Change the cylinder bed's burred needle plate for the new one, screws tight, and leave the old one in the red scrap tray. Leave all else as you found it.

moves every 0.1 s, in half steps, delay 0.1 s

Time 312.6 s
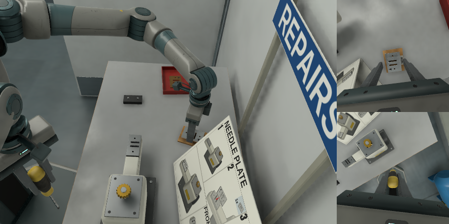C549 R434648329500600500433500425029e418596248 L533708413500600500535500594075e481634480

hold
hold
hold
L499498502
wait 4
L497498501
hold
hold
hold
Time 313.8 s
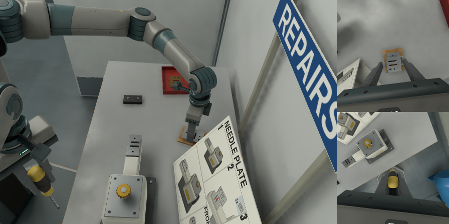C549 R434648329500600500433500425029e418596248 L533709414500600500535500594075e481634481

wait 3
L500500500
L500502500500500500496
L502506501
L503512499500500500497
L504514501
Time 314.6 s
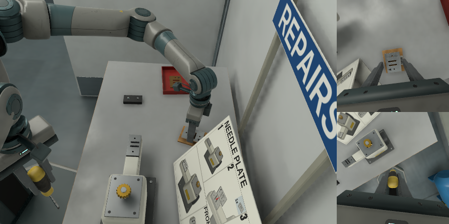C549 R434648329500600500433500425029e418596248 L533710414500600500535500594068e481635480

L504514501
L503510499
L500508500
hold
